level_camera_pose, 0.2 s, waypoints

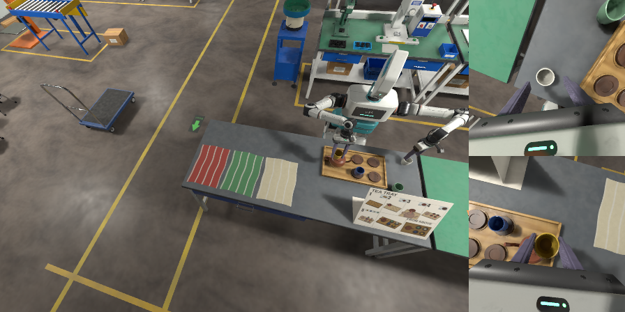R 619 1315 756, -8 93 -36, -98 -1 19, 57. L 1160 1380 770, -1 100 0, -95 0 -31, 87. Base. Camera 2284, -7 85 52, 100 8 0
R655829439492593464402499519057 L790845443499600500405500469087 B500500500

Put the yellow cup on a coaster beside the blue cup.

R664829435493593464402499518040 L791849443500600500405500468084
